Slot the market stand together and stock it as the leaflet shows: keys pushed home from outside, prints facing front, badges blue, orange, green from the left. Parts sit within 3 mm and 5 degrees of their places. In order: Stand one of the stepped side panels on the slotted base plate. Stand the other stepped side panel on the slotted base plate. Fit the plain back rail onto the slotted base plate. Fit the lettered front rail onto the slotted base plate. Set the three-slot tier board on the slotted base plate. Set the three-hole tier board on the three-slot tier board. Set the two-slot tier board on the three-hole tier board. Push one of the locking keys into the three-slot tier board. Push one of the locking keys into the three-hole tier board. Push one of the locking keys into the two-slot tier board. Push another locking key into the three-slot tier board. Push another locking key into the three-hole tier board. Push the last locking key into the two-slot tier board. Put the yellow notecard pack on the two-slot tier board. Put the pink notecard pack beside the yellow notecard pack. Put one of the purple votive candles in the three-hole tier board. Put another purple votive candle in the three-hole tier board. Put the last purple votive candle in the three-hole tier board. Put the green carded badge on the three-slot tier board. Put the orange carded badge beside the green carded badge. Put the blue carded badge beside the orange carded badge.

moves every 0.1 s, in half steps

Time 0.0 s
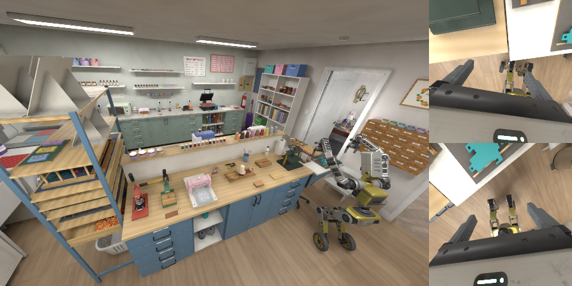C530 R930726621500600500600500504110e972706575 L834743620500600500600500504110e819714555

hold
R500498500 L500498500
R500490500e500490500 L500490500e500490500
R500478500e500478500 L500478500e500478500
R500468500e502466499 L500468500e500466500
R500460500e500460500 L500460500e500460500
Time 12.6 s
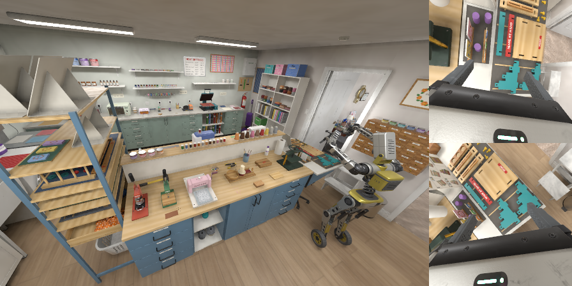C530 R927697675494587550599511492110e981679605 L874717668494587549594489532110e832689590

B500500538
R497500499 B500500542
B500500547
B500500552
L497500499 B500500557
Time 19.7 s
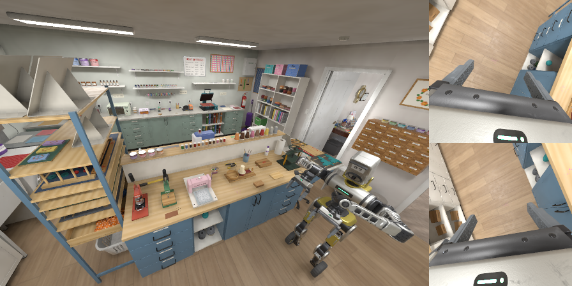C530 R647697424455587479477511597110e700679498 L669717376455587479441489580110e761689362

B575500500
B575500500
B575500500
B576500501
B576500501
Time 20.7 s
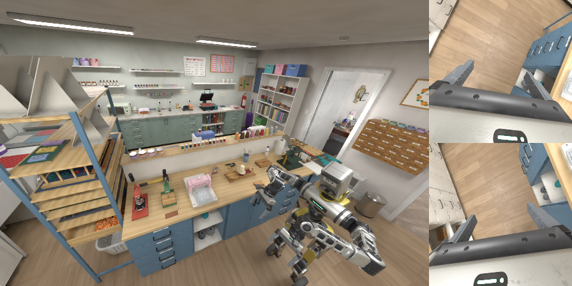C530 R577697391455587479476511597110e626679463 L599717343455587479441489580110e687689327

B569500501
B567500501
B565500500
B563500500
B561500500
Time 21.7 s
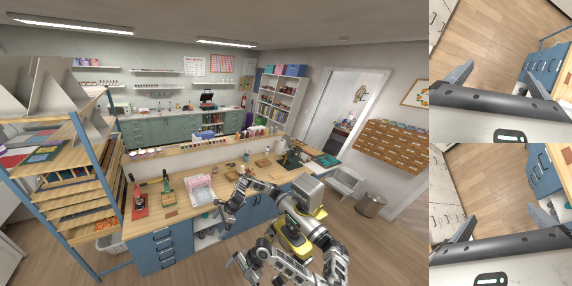C530 R514697361455587479476511596110e565679435 L537717313455587479440489580110e627689298

B545500500
B541500500
B537500500
B534500500
B531500500
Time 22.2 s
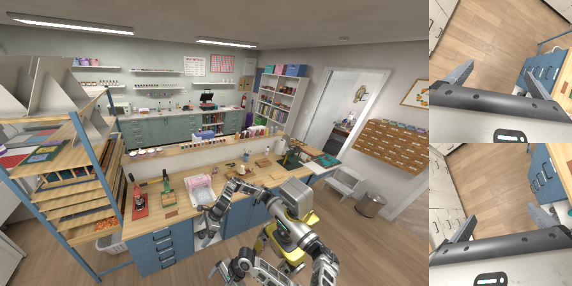C530 R495697352455587479476511596110e546679425 L517717304455587479440489580110e607689289

B527500501
B523500501
B519500500
B515500499
B511500500
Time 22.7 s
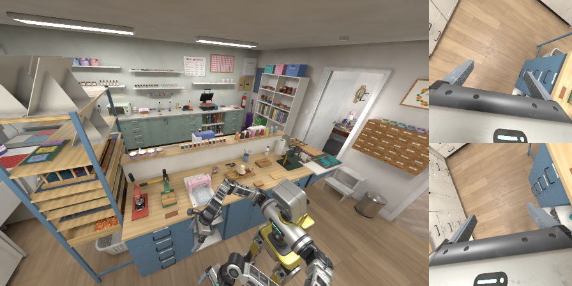C530 R485697347455587479476511596110e535679420 L508717300455587479440489580110e597689284

B507500500
B504500500
B502500500
B504500500
B508500500
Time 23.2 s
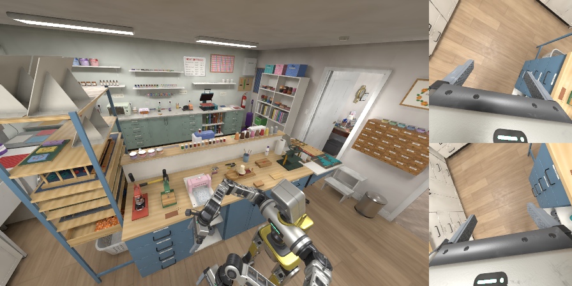C530 R483697346455587479476511596110e532679419 L506717299455587479440489580110e594689283

B513500500
B516500500
B520500500
B524500500
B527500500
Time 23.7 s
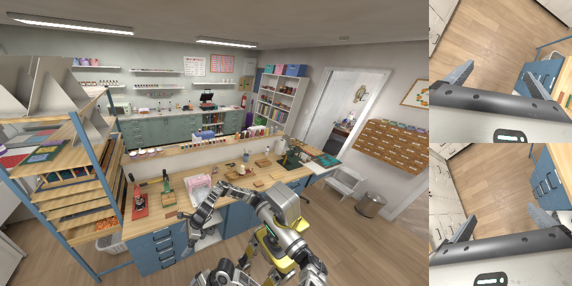C530 R474697342455587479476511596110e524679415 L496717294455587479440489580110e586689279

B531500500
B534500500
B538500500
B541500500
B544500500
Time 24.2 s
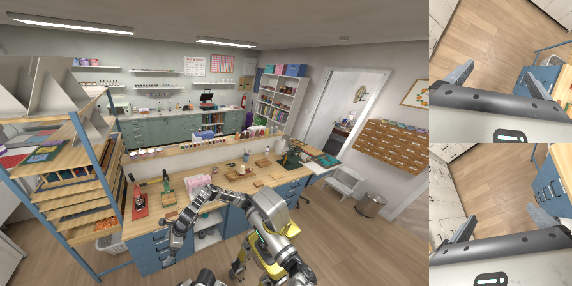C530 R455697333455587479476511596110e506679407 L478717286455587479440489580110e568689270

B547500500
B550500500
B553500500
B556500500
B559501500
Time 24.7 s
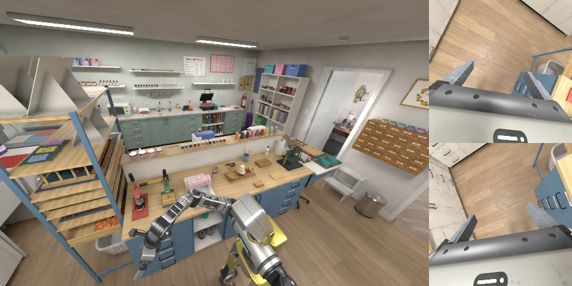C530 R429697321455587479476511596110e481679395 L452717273455587479440489580110e543689258

B561501500
B563500500
B565499500
B567500500
B568500500
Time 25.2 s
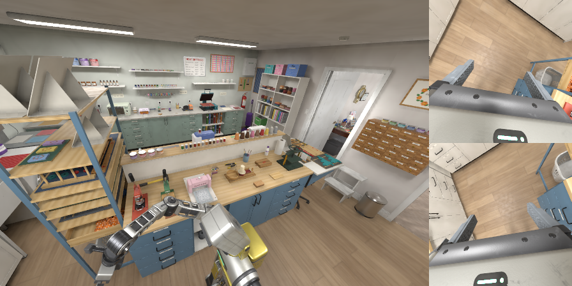C530 R400697307455587479476511596110e449679380 L423717260455587478440489580110e511689243

B570500500
B572500501
B573500500
B573500500
B574500500
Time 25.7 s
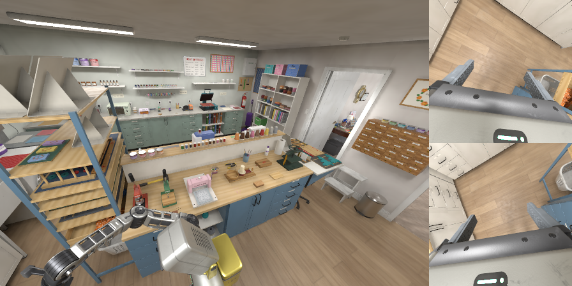C530 R361697288455587479476511596110e414679363 L384717241455587479440489579110e476689226

B575500500
B576500500
B576500500
B576500500
B575500500
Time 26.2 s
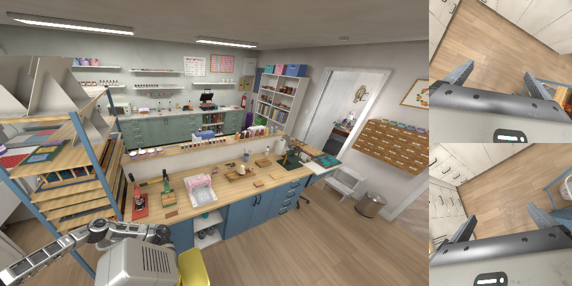C530 R324697271455587479476511596110e376679345 L346717223455587479440489579110e438689209

B575500500
B574500500
B574500500
B573500500
B572500500
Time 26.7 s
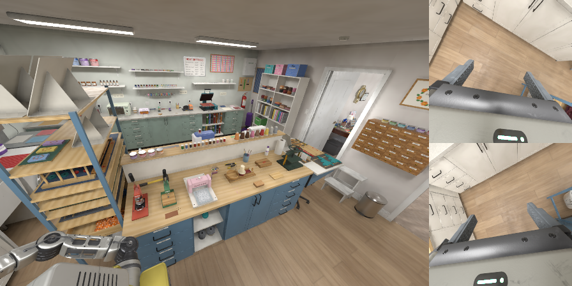C530 R287697253455587479476511596110e339679328 L309717206455587479440489579110e401689191

B570500500
B568500500
B566500500
B565500500
B563500500
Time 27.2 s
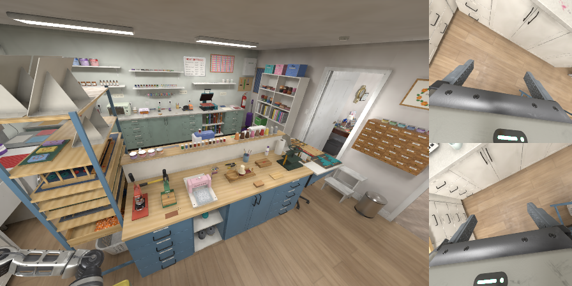C530 R254697238455587479476511596110e306679312 L276717190455587479440489579110e368689175

B561500500
B558500500
B555500500
B552501500
B550501500
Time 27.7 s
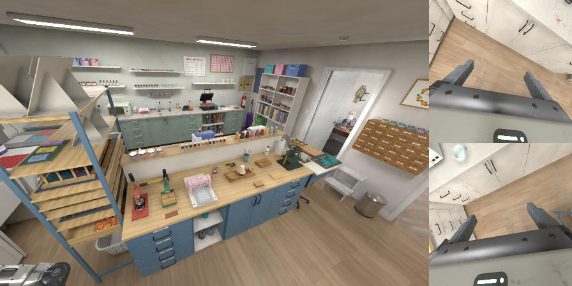C530 R226697224455587479476511596110e277679298 L249717177455587479440489579110e340689162

B547500500
B544499501
B541500500
B537500500
B534500500
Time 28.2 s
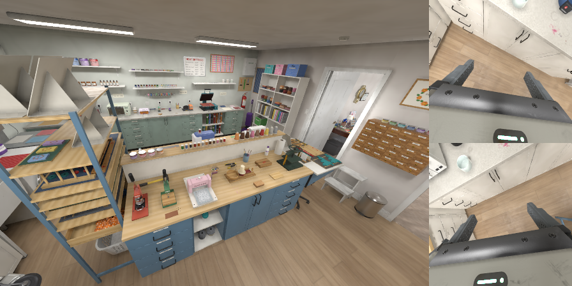C530 R206697214455587479476511596110e256679288 L228717167455587479440489579110e318689152

B530500500
B527500500
B523500500
B519500500
B515500500
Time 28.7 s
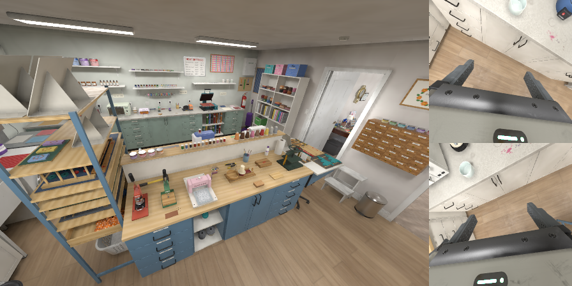C530 R194697209455587479476511596110e243679282 L216717161455587479440489579110e306689146

B512500500
B508500500
hold
B503500498
B508500493
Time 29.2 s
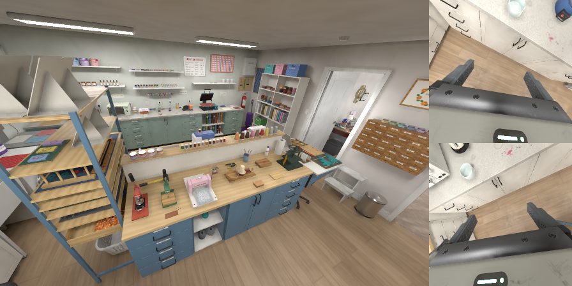C530 R191697208454587479476511597110e240679280 L213717161455587479441489580110e302689144

B517500485
B526500477
R494504501 B534499470
R496502502 L496502502 B541498463
B547498457
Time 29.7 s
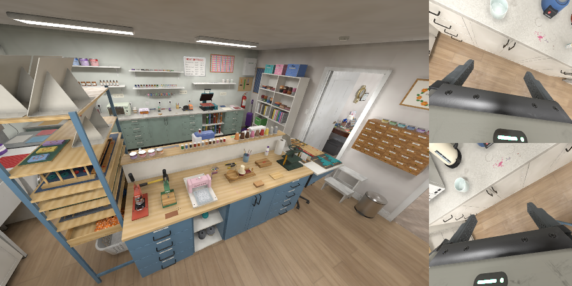C530 R171697218452587484487511599110e230680284 L188717168453587484450489586110e278689142

B553498452
R498502501 B558498448
B563497444
L499500503 B566496440
B568496438
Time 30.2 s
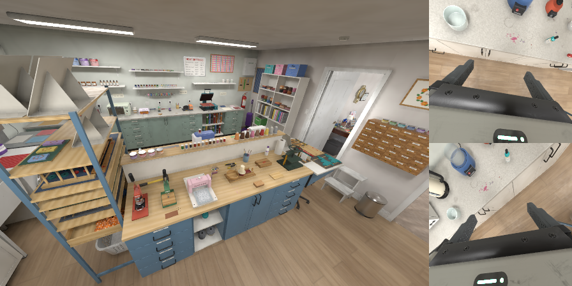C530 R137697243450587494508511599110e208680295 L143717191451587494469489594110e227689146

R499500503 L499500503 B569496437
B570496436
B569496437
B567496439
B565496441
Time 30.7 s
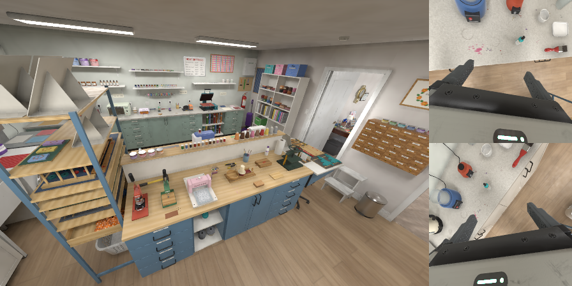C530 R108697276450587505529511595110e187680313 L103717223451587505490489599110e170689164

B561496444
B556497449
B551498454
B545499459
B538499465
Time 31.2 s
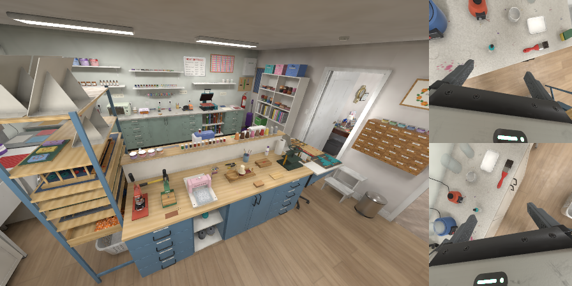C530 R088697311452587515548511587110e174680330 L072717261453587514510489599110e129689187

R501498497 B530499473
L503498497 B522499480
R503498497 B514500487
R503498497
hold
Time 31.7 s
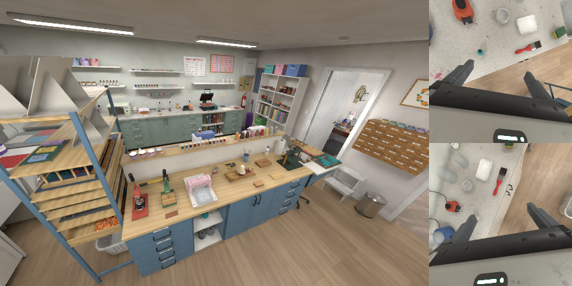C530 R084697321453587518552511585110e170679337 L065717272453587517515489598110e116689197

hold
hold
hold
hold
hold
hold
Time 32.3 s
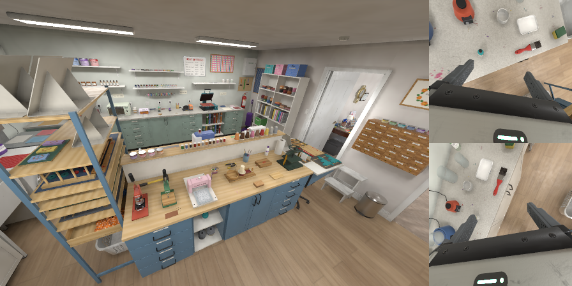C530 R084697320453587518552511585110e170679336 L066717271453587517515489598110e116689197

B504500495
B512500485
B522499474
B532499463
R498504505 L498502505 B540498453
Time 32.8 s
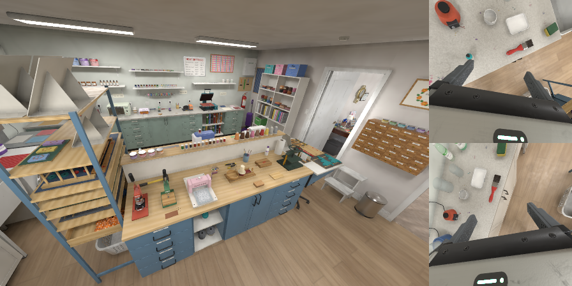C530 R082697336455587522560511579110e169679343 L059717289455587521524489596110e105689207

R500502504 B547498444
L500500504 B553497436
B559497430
B563496426
B565495424
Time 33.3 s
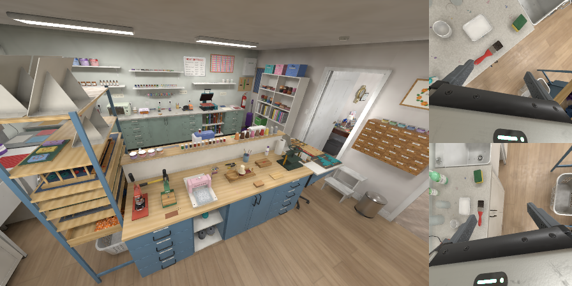C530 R082697382462587533578511562110e169680365 L048717343462587532548489587110e073689250

L501500502 B565495422
R503500503 B564495422
L503500501 B563495425
B560496429
B555497434
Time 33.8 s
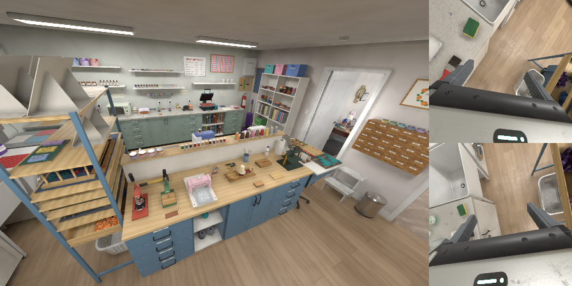C530 R095697428472587541591511539110e175680391 L052717398472587541569489572110e051689308

R501498497 B549497441
L500498496 B542498450
B534499459
R498498496 B525499469
B516499480
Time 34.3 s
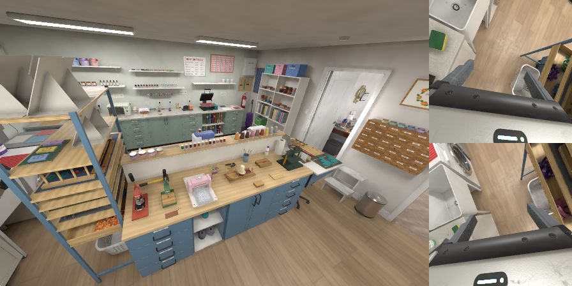C530 R111697457480587546597511522110e183679405 L063717435480587545581489558110e045689345

R498498496 L500498496 B507500492
L498498495 B503501499
B504500501
B509500500
B514500500
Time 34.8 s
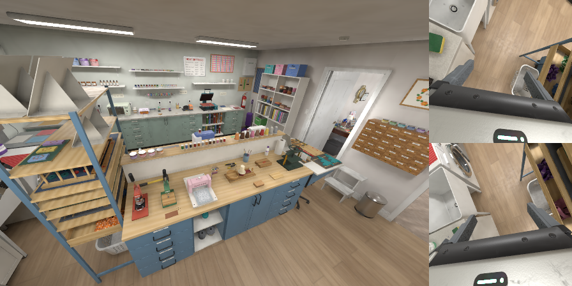C530 R111697458480587546597511521110e182679408 L063717437480587546581489557110e044689350

B519500500
B522500500
B526500500
L501500502 B530500500
B533500500
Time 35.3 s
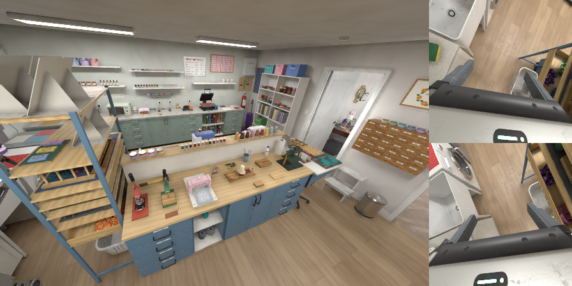C530 R105697472480587546597511521110e177679420 L057717451480587546581489557110e039689362

R498502501 B536500500
B540500500
B544500500
B547500500
B550500500
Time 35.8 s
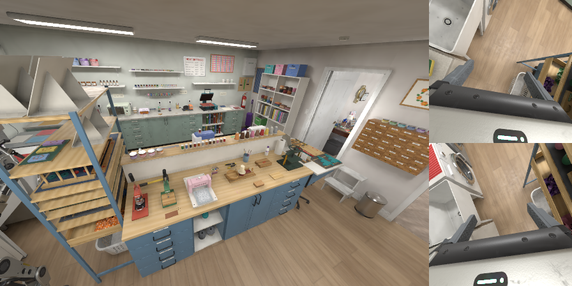C530 R096697494480587546597511521110e168679440 L047717473480587546581489557110e030689382

B553500500
B556500500
B558500500
B561500500
B563500500
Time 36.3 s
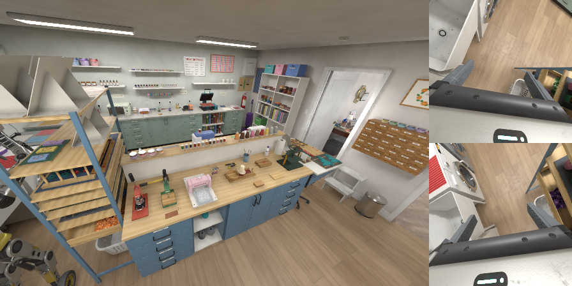C530 R083697523480587546597511521110e155679469 L035717502480587546581489557110e017689411

B565500500
B567500500
B569500500
B571500500
B572500500
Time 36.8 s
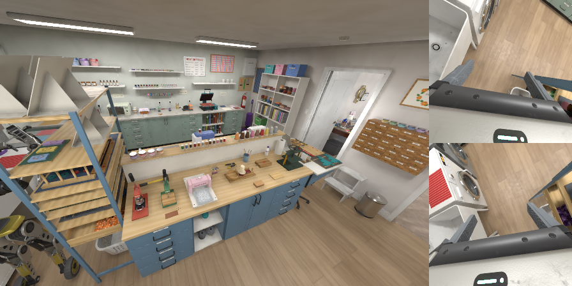C530 R068697557480587546597511521110e140679503 L019717536480587546581489557110e002689445

B573500500
B574500500
B575500500
B575500500
B575500500
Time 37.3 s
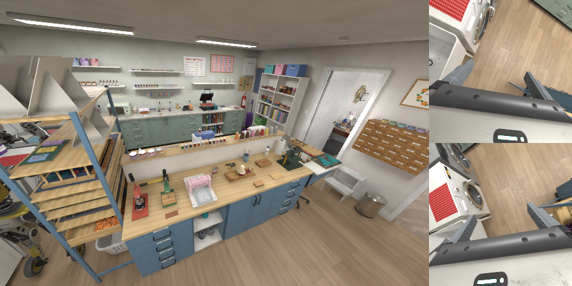C530 R051697595480587546597511521110e124679540 L003717574480587546581489557110e000689482

B575500500
B575500500
B575500500
B575500500
B574500500
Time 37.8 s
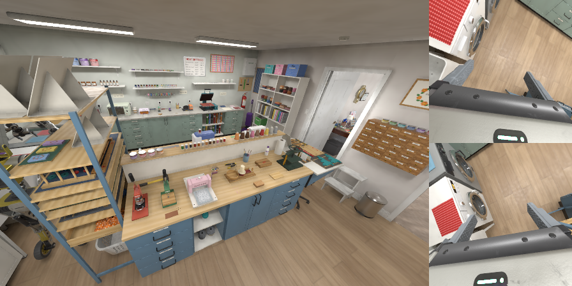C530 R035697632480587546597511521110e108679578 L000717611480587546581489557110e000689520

B572500500
B570500500
B569500500
B568500500
B566500501
